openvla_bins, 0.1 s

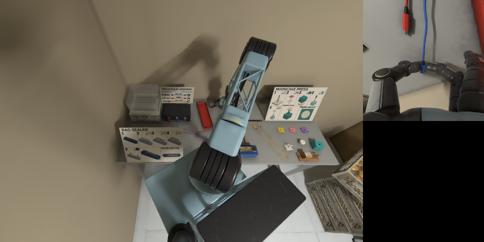R 383 -107 1331, 4 41 91, -85 -47 25, 8, tips 0 -17 158, 30 103 172, 0 14 160, -30 103 172. Base. Head -32 57. Camera 1094, 0 -54 -84

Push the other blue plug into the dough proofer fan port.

128 128 128 128 128 128 0 128 128 128 128 128 128 128 128 128 128 128 128 128 128 128 128 128
